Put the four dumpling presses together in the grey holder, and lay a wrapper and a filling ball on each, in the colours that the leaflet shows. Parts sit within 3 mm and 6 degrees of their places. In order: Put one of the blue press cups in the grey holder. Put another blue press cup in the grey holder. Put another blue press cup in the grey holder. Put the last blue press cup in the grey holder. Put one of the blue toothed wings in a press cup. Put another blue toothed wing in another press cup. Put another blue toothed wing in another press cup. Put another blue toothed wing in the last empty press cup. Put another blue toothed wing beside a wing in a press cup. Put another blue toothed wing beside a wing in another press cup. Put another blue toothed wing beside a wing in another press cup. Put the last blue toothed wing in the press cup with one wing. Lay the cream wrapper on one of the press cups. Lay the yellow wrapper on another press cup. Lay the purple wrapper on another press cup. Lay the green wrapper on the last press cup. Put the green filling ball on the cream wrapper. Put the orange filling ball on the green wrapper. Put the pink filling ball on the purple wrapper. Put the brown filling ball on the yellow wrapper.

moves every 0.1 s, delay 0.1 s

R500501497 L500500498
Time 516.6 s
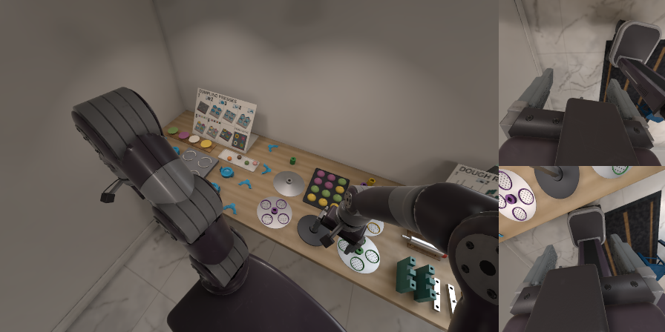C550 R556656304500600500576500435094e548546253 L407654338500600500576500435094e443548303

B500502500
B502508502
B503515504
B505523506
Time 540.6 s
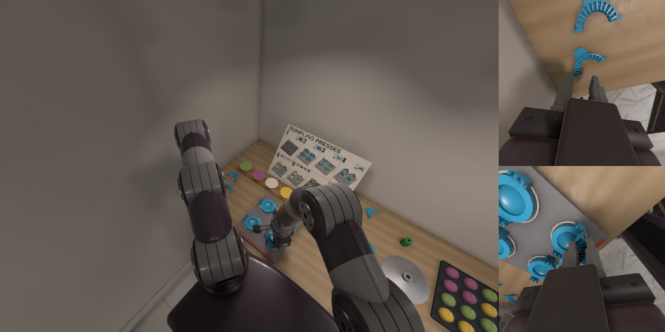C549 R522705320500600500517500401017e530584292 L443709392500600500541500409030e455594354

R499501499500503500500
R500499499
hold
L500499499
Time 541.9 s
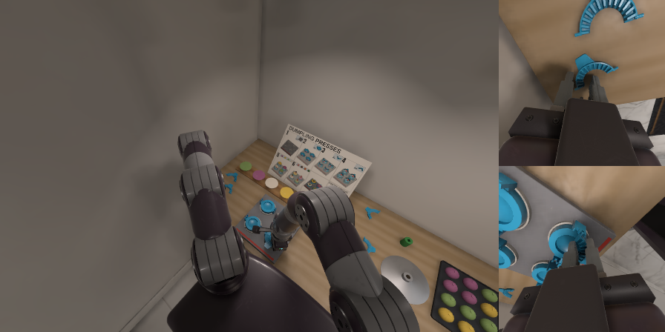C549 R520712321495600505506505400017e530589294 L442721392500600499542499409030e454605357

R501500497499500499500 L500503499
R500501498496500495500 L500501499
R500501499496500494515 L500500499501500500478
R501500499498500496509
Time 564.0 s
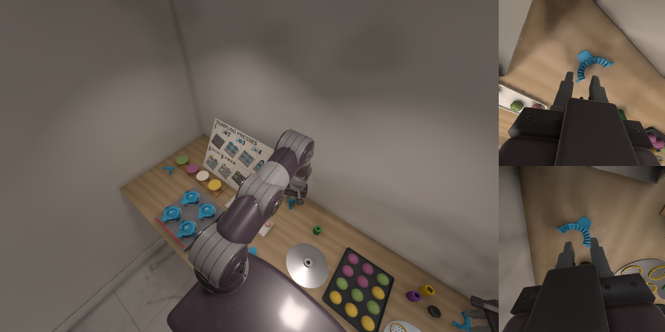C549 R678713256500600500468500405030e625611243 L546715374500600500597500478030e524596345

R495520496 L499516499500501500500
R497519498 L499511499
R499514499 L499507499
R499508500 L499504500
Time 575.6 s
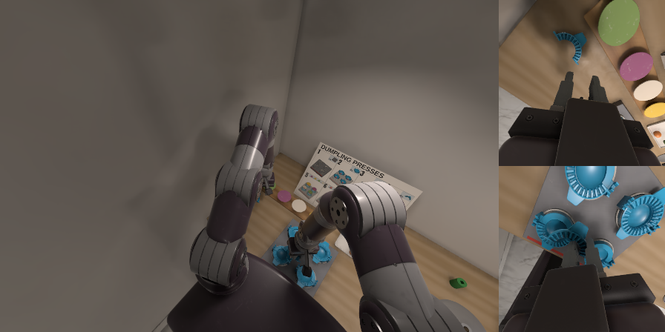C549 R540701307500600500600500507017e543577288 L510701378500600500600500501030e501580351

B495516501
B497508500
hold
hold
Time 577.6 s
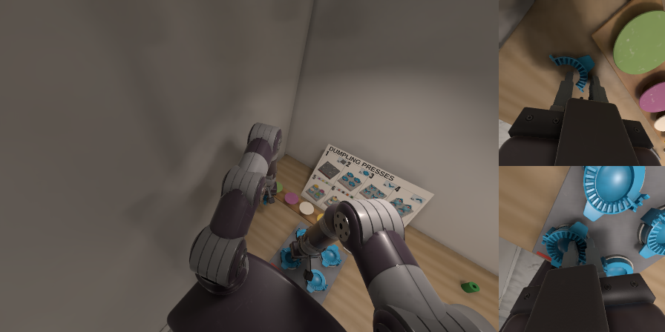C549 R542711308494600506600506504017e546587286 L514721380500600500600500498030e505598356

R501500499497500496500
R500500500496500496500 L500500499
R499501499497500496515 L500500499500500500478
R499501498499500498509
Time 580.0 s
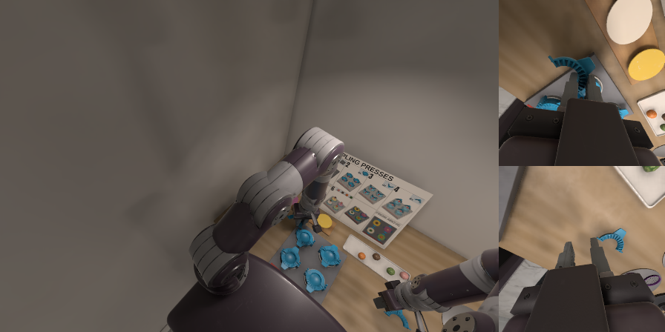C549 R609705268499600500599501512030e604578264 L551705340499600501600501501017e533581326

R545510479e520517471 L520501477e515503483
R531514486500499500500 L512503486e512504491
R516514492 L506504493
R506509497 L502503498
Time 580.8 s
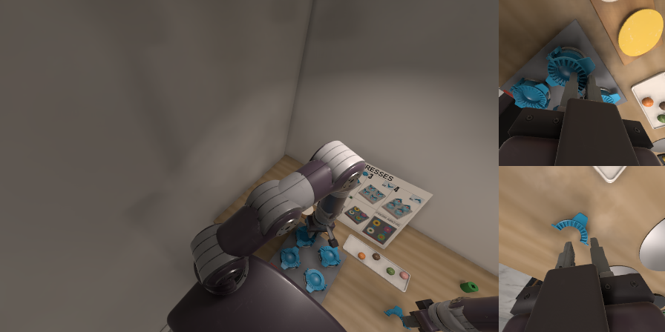C549 R629712258499600500599501513030e615587252 L560706329500600500600500502017e540583319

hold
R499499501
L498499501
R498498501
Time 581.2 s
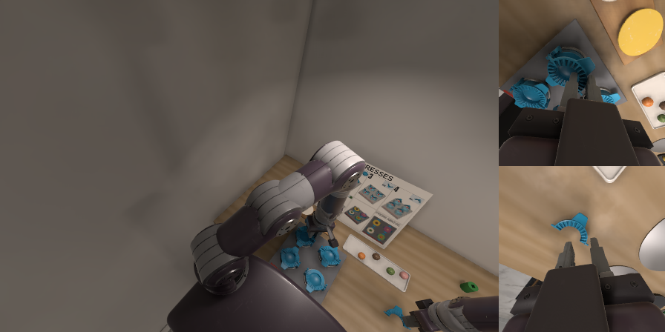C549 R629712258499600500599501513030e614587252 L560706330500600500600500502017e540583319

hold
R499499500
R499500500
R499506500 L500503500500498500500
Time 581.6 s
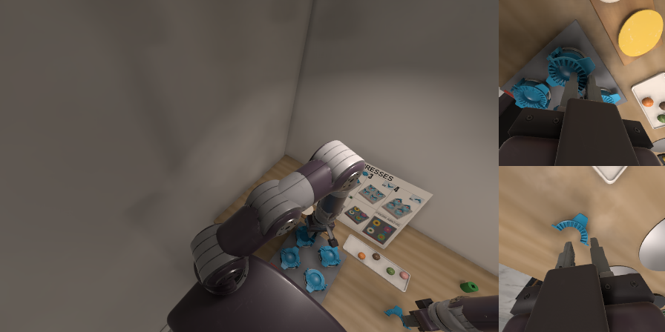C549 R629712259499600500599501513030e614587252 L560706330500600500600500502017e540583319

R499513501 L500506500500497500500
R500517501 L500507500500497499500
R501516501500499499500 L500505500499498498500
R500512500 L499504500497499497500
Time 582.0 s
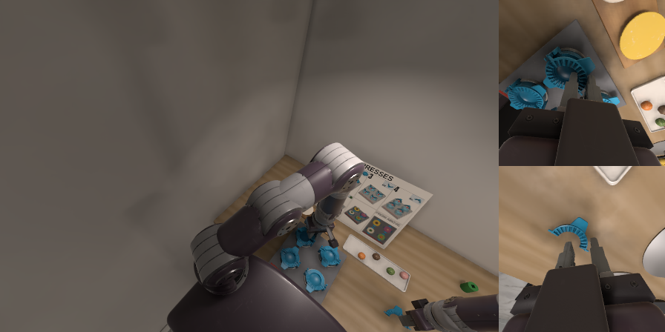C549 R629718259499600500599501513030e616591253 L561709330501600500600499505017e540585319

R499508500 L498504500497499496500
R498505500 L498505500497500497500
R498504500 L499504500498500497500
R499503500 L498502500
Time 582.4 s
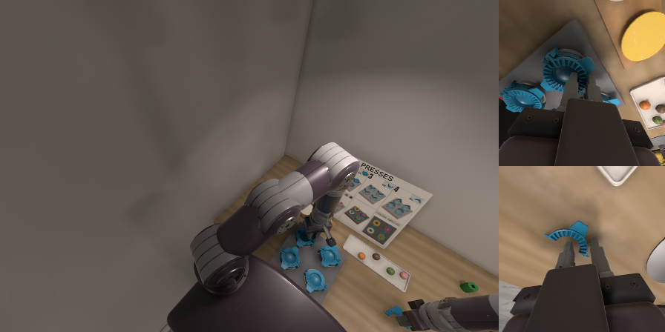C549 R629722259500600500599500514030e617596254 L561711330505600495600496506017e540587321

L497500502
R499501499 L497501501502500503500
R499501500500500500478 L499503500505500506515
L500503499505500505509
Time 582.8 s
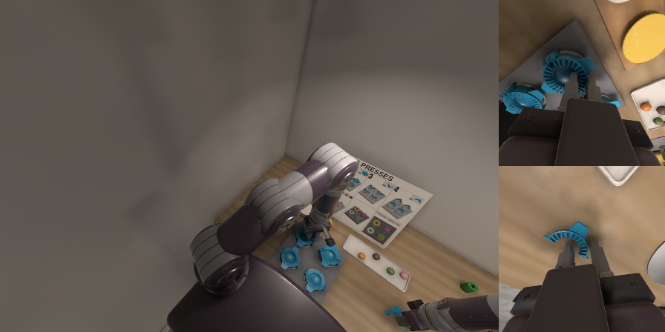C549 R629723259500600500599500514030e617597254 L560712330503600497600497506022e540588322

hold
hold
L498499500
R498491499 L498493500
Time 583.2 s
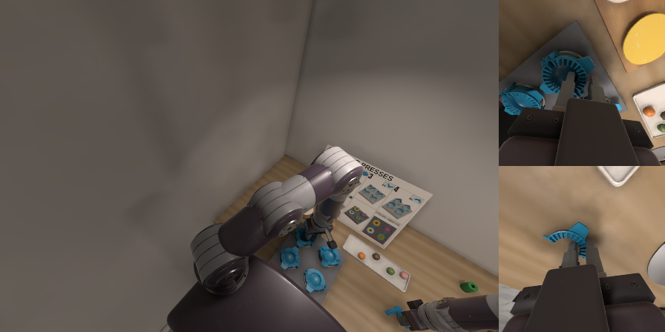C549 R629723259500600500599500514017e617597254 L561712330500600500600500506026e542589320

R498482499 L498485501500501500500
R495470501 L498480505500506500500
R490461503 L498481509500512500540
R476463509500501500500 L500488517500522500540
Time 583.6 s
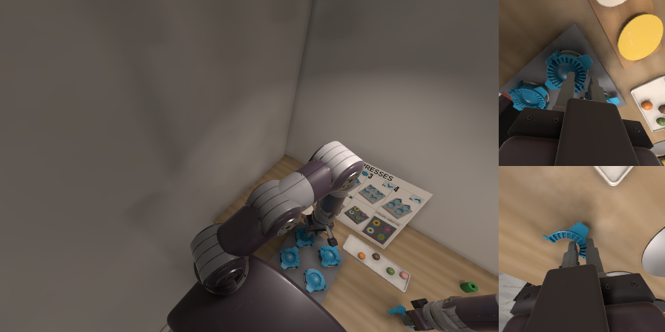C549 R628714259500600500599500514017e615591253 L560707332500600500600500500026e540584320

R459472516500503501500 L501495524500531500540
R445485522500503501500 L502499531500537500525
R438494526500503501500 L502499534500540500500
R436499528500503500500 L502499534500541500500
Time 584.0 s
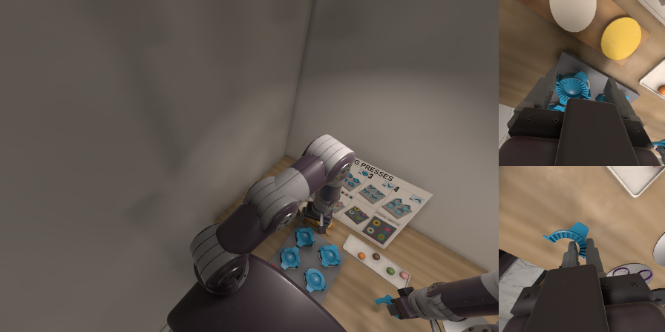C549 R611705266500600500599500510017e605578260 L561705342500600500590500456084e537584325

R435499530500504500500 L502498533501541500500
R435499531501504501500 L501499532501541500500
R435499530501504501500 L501500532501541500500
R439500527501503501500 L501502530501538500500
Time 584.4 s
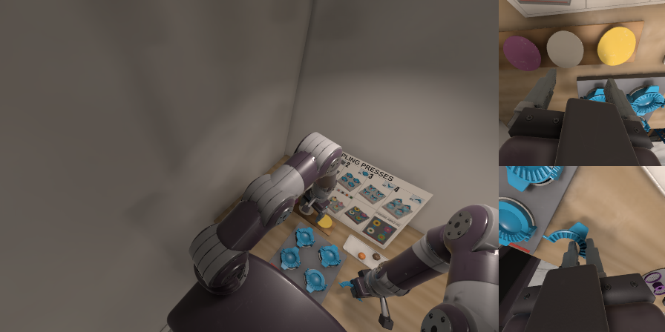C549 R584705279501600499600499505017e586578276 L563705356500600500549500413084e534588331

R444501524501503502500 L501502526501533500500
R458503518501502502500 L501504518500523500500
R474504511 L501507510501514500500
R489503505 L501506503501506500500
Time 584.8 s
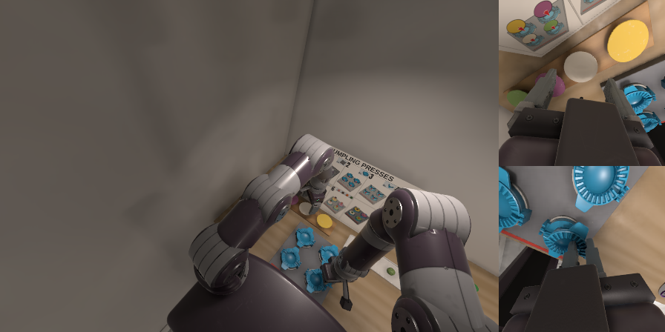C549 R564706288501600500600499501017e565578285 L564706366500600499509499400084e533593336

L501502500
hold
hold
hold
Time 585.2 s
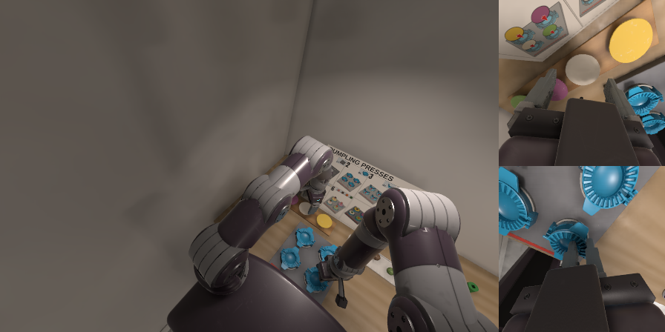C549 R563706289500600500600500501017e562579287 L564708366500600500506500400084e533595337

R499499499
hold
R499499498
hold
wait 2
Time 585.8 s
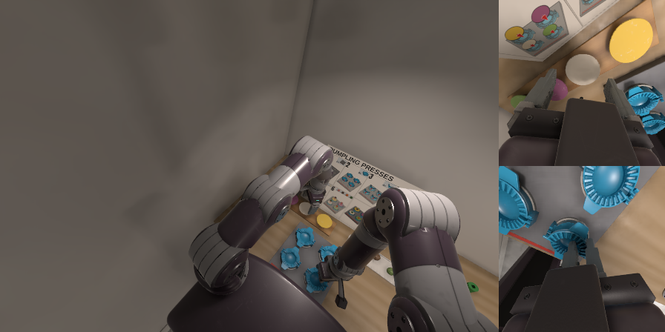C549 R562706289500600500600500501017e562579287 L564708366500600500506500400084e533595337

R501503500 L500505498
R502507501500499500500 L500512498
R502508501501499501500 L499515498
R502507500502499502500 L499513498
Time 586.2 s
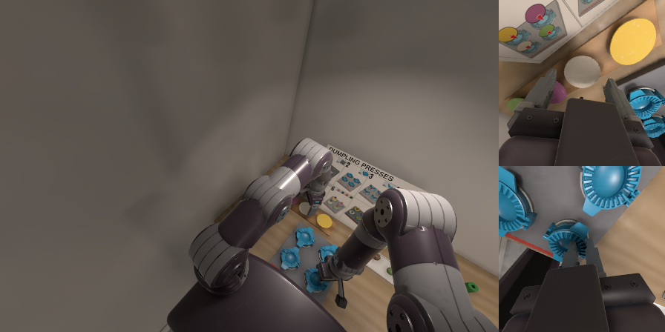C549 R563708289500600500600500502017e562581288 L564711366500600500506500400084e533597337

R500507500503499503500 L500509498
R499507500503500503500 L500507498
R498505500503500503500 L500506498
R499504500 L500505499
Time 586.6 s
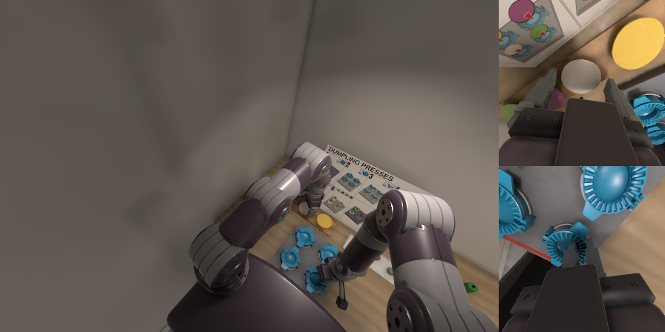C549 R563712289496600504600504503017e565584289 L564715366500600500506500400084e534601338

R500502498501500501500 L500503499
R502500497500500500500
R502500497498500496500 L499501499
R500501499495500494514 L499501499500500500482
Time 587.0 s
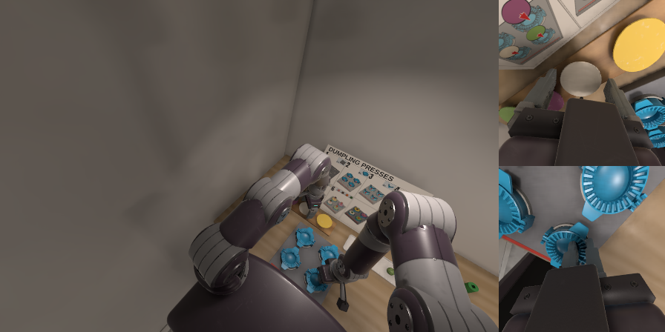C549 R564712289495600505600505503017e567585289 L564717366500600500506500400084e534603338

R498500499496500495509
R498500500498500498500
hold
R500498499 L500497499
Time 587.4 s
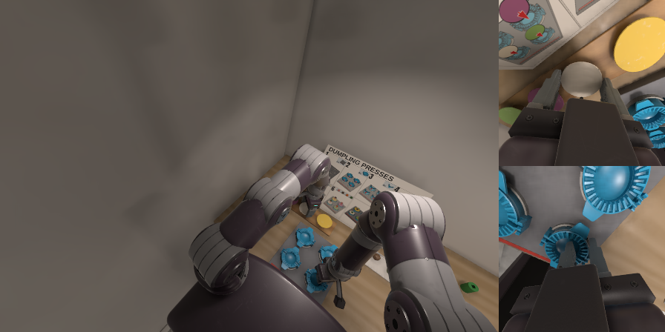C549 R563713289500600500600500503026e563586289 L564717366500600500506500400069e534603338

R500491499 L500490498
R500484499 L498481496500502500500
R499481499 L494473487500506500500
R499483499500500500540 L488470474500510500500
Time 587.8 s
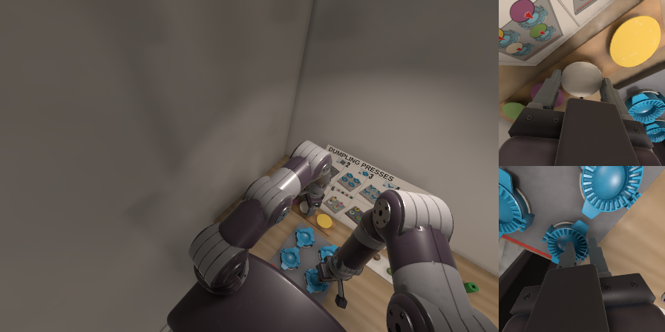C549 R563709289500600500600500503026e563582288 L563712365500600500504500400069e534599337

R499490499500500500540 L480478458500515500500
R502496501500501500537 L473487446500520500500
R510499508500505500500 L470494440499524500500
R520500518500509500500 L470496438499525501500
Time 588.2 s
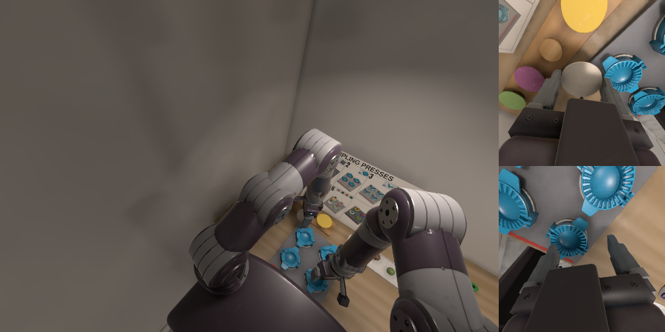C549 R564705290500600500600500502084e562578286 L554704347501600501480501402069e533584330

R528500535500515500500 L470499437499525501500
R531500550500520500500 L471500438499524501500
R525499561500522500500 L471500442500522501500
R516499566501523499500 L473500449500520500500
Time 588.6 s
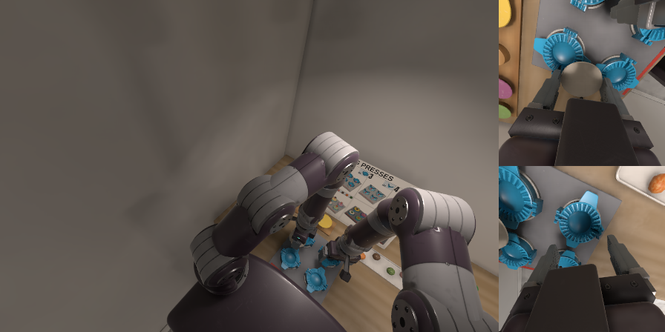C549 R575705307499600499598500478084e569580287 L542704322500600500447500415069e535578319

R509499569501523499500 L480501464499515500500
R506500569501522499500 L488501477499509500500
R506501565501521500500 L494501489
R506503557501519500500
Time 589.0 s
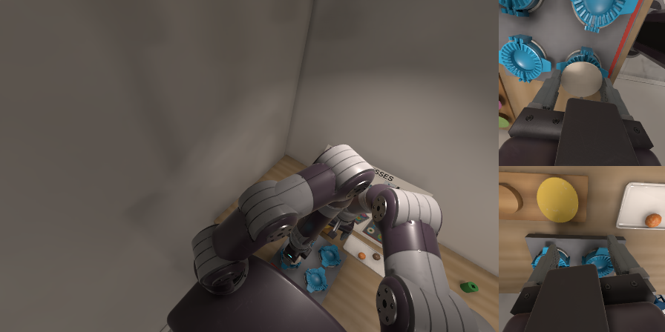C549 R580705335500600499585499448084e569591294 L535704308500600501432501426069e539577309

R505505540501513500500
R503507523502508499500
R501505509
R499501502501501500500
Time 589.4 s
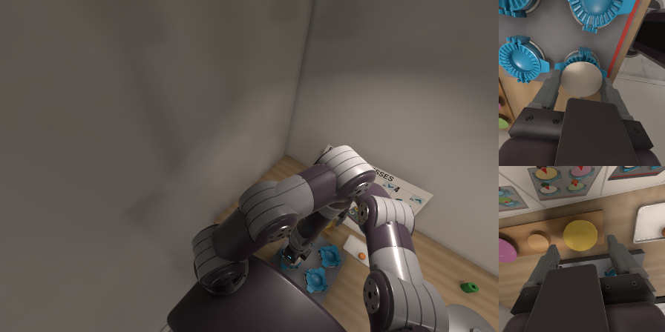C549 R582708350500600499575499433084e568605298 L535705308500600500433500426069e539577308

hold
hold
R500500499
hold
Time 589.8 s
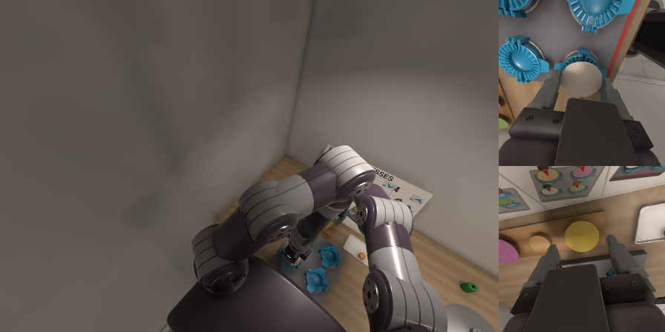C549 R582708350500600500575500433084e568606299 L535705308500600500433500426069e539578309

hold
R500499499
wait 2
R500500499 L500507499
R501500499 L501514500
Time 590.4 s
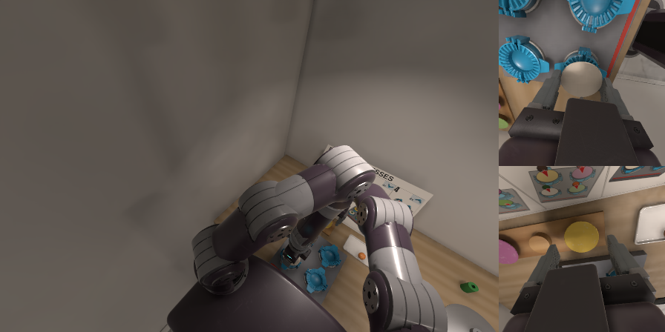C549 R582708350500600500575500434084e569606299 L535705308500600500433500426069e539578309

L500514500
L500510500
L499506499
R499498499 L499503499500500500503
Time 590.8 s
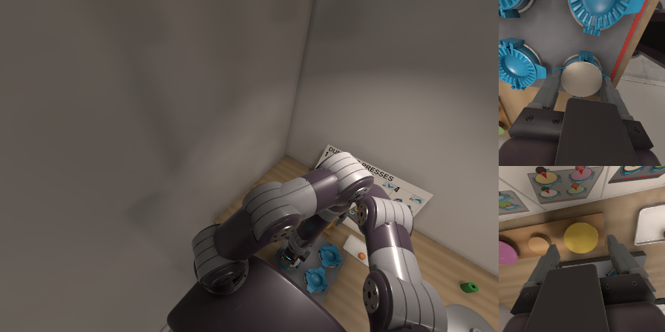C549 R582708350500600500575500434084e569606299 L535710308500600500433500426069e541583310

hold
L500498500500500500507
R499498499 L501492501500499500500
L501486504500497500500
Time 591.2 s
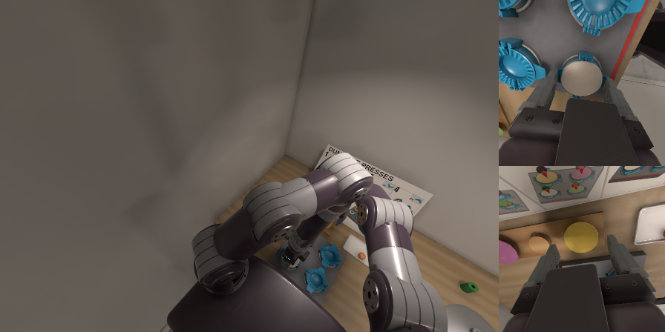C549 R582708350500600500575500434084e569606299 L535710308500600500433500426079e541584310

R498498499 L502485514500489500500
R498498498 L504487527500479500505
L507491543500469500500
L509496554500463500500
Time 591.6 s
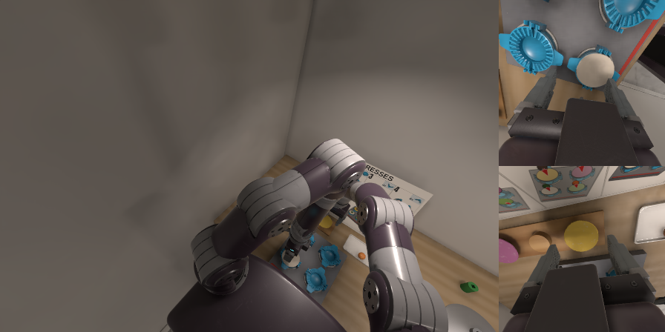C549 R582708350500600500575500434084e569605299 L537705317500600500450500413084e537578315

L509499559500463500500
L510500560500467500500
L510500561501477500500
L509500562501487500500
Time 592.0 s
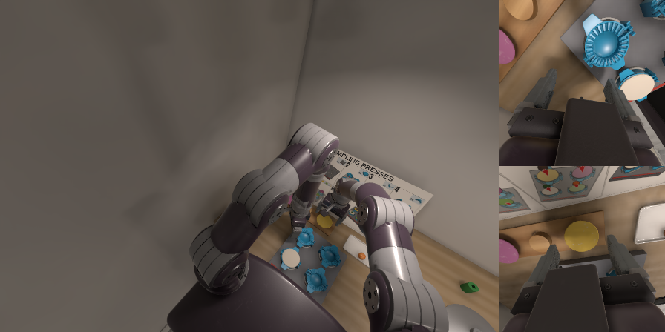C549 R582708350500600500575500434084e568605298 L541705341500600499498499400084e529579328

L509499562501494500500
L509498560
L509500555
L508503547
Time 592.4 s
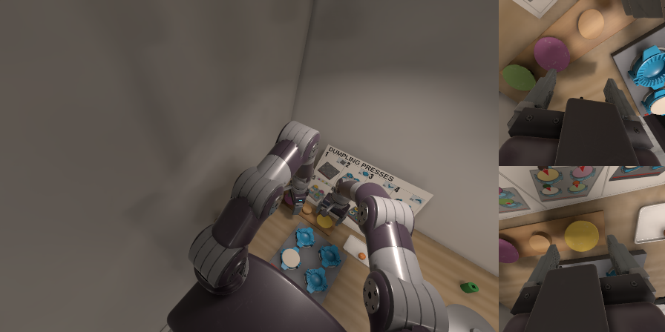C549 R582708350500600500575500434084e568605298 L545704367500600499506499400084e524585339

L505506533
L503507518
L502504506
L501501500
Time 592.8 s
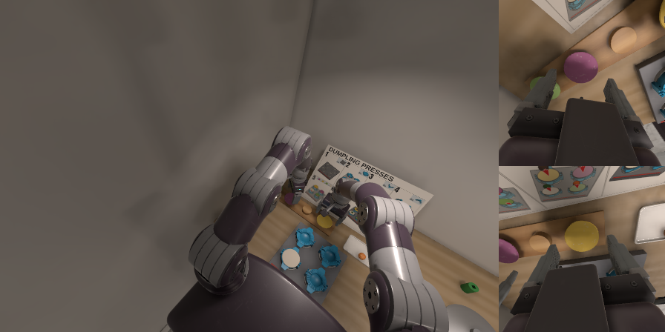C549 R582708349500600500575500434084e568605298 L547707379500600499506499400084e522594345

hold
hold
L500499499
R500501499 L500501499
R499512499 L500512499
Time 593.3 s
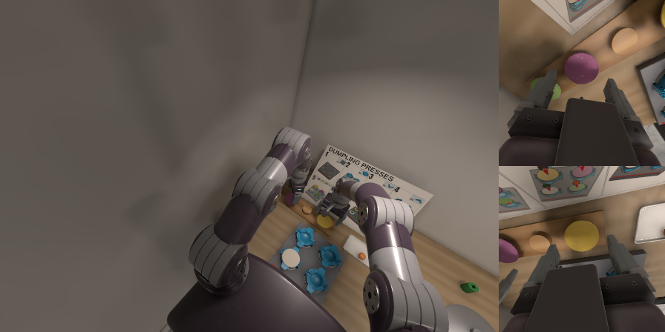C549 R582708350500600500575500434084e568605298 L547707379500600500506500400084e522594345

R498522498 L501523498
R499522498 L500523498
R499515498 L500515499
R499508498 L500508498
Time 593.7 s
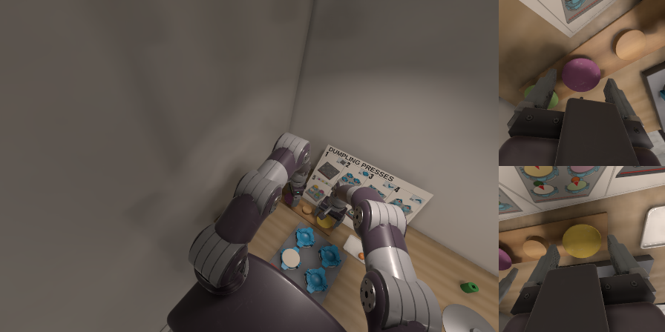C549 R581715349500600499575500433084e568611299 L547715379500600500506500400084e523601346

R499503499501500500482 L500504498501500500482
R500500499
L500499499500500500500
hold
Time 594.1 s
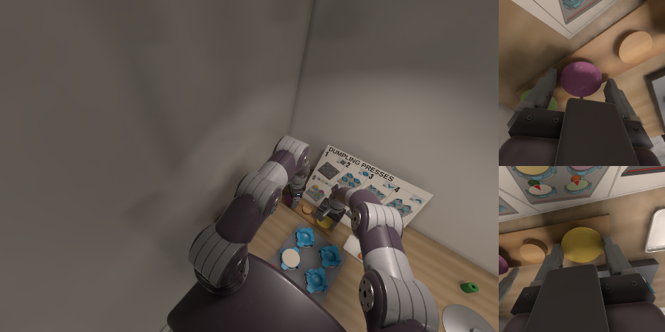C549 R581717350500600500575500433069e568613299 L547717379500600500506500400084e523603347

hold
hold
R500498499 L500498498
R500491498 L500490498
R501482497 L502480496500501500500
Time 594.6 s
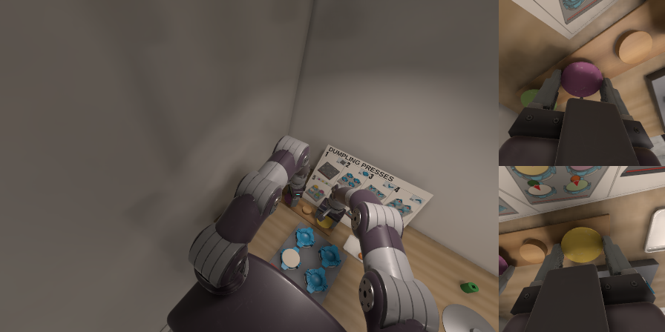C549 R581717349500600500575500433069e568613299 L547717379500600500506500400069e523603347

R505473491 L506471486500504500500
R510471483 L510469474500508500500
R519478472 L516477460500513500500
R526488463 L522487448500517500500
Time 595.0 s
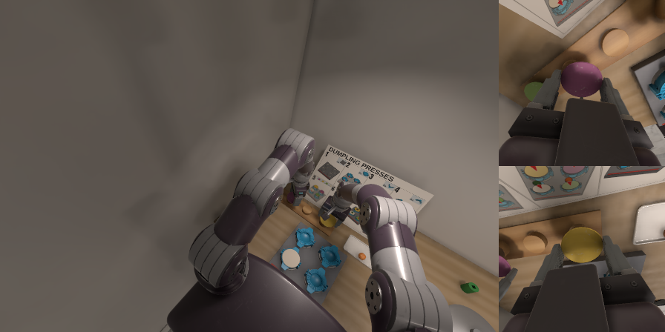C549 R584708346500600501575501433069e570602297 L550707374500600500500500400069e525592342

R531496457 L524496441500519501500
R533499454 L523499440499520501500
R533500454 L523500439499520500500
R533499454 L524499437499520499500
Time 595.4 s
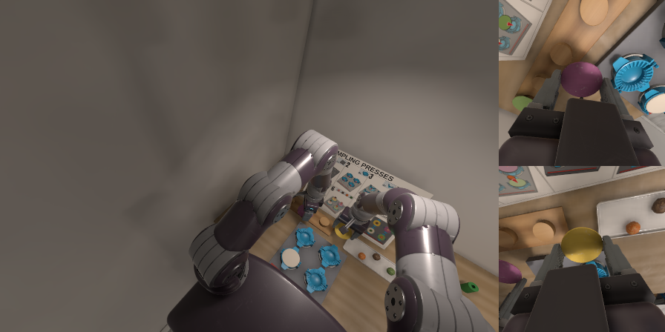C549 R595705330499600501575501434069e578592291 L559704352499600501474501403069e533586330

R532499454 L526499437499520499500
R531499455 L526499438499520500500
R528499460 L524500442499519500500
R523499467e521494486 L520501449499517500500e508502479
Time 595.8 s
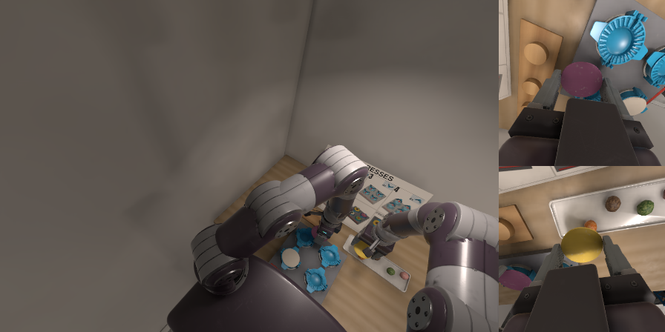C549 R609705312499600501575501434069e589587282 L569704326500600501448500415069e542584314

R516499478 L514501464499512500500
R508500488 L507501479500507499500
R503500495 L502501491
hold
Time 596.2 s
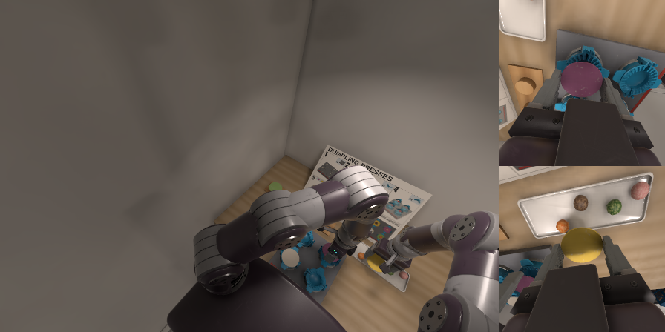C549 R616706302499600500575501433069e595586278 L575706311499600501433500426069e546585303

hold
hold
hold
R498499500
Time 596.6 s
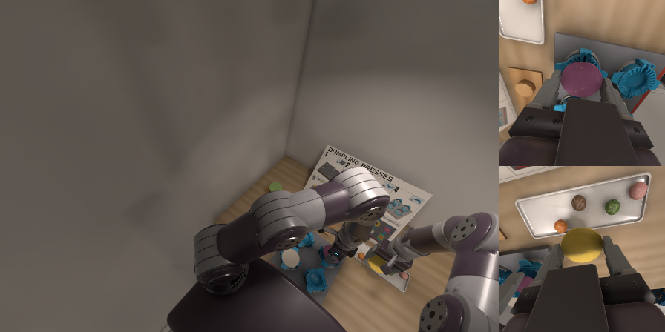C549 R616706301500600500575500433069e596586277 L575706310500600500433500426069e546585302

hold
R498498501
hold
hold
hold
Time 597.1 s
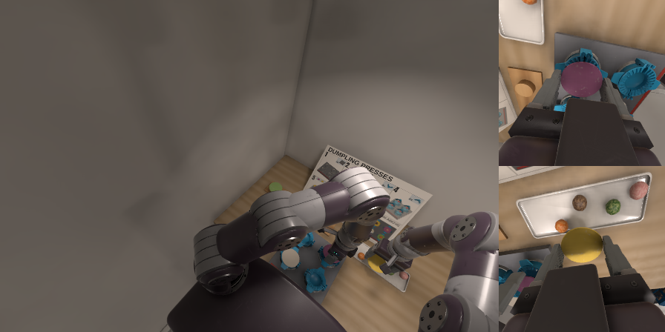C549 R616706302500600500575500433069e595586277 L575706310500600500433500426069e546585302

L498506499
L497512499
L497512500
L499508500500500500500
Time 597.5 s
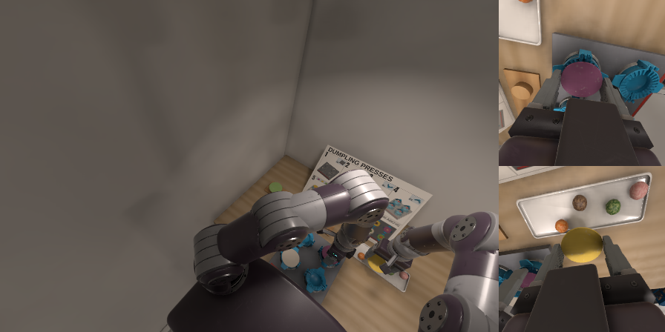C549 R616706302500600500575500433069e595586278 L575709310500600500433500426069e547588302

L499505500
L499502500500500500503
hold
R498499500 L499499500500500500507
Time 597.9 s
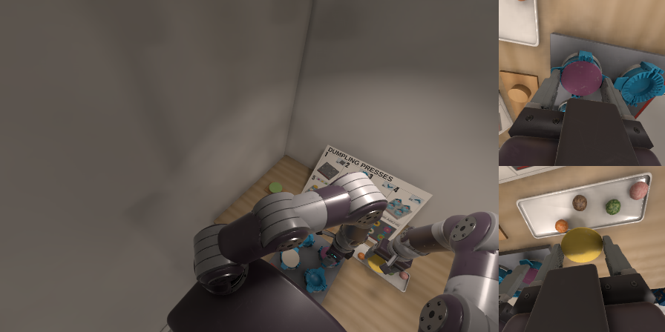C549 R616706302500600500575500433069e595586277 L575711310500600500433500426072e547590303

R497499500500502499500 L498493501
R494498502500504499500 L496487504500498500500
R487497505500509500500 L491484514500492500500
R479497508500514500500 L485486526500486500505
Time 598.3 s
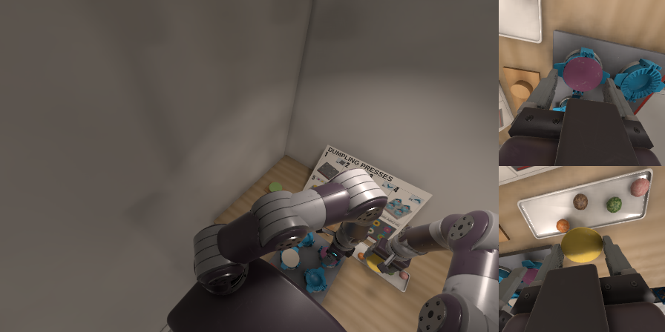C549 R614706302500600500572500430069e594586278 L574708312500600500434500425079e546588303

R470499512500520500500 L479491539500480500500
R463500516500525500500 L474497549500475500500
R460499518500528501500 L471499553500472500500
R458499518501529501500 L470499554501472500500
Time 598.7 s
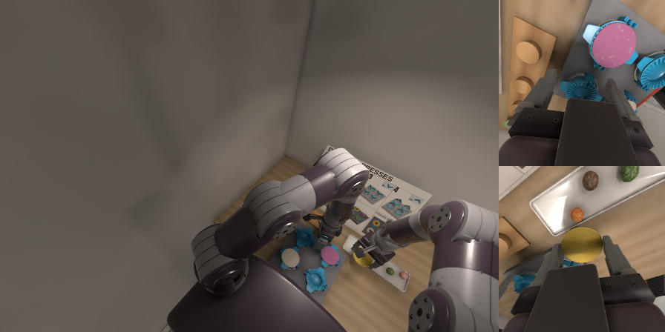C549 R602705308501600500547499412069e587585282 L566705329500600499461499408084e541584314

R457499517501530500500 L469499555501471500500
R456498517500530500500 L469499555501471500500
R456498517500530501500 L469500555501471501500
R457498518501530501500 L470501556501471501500
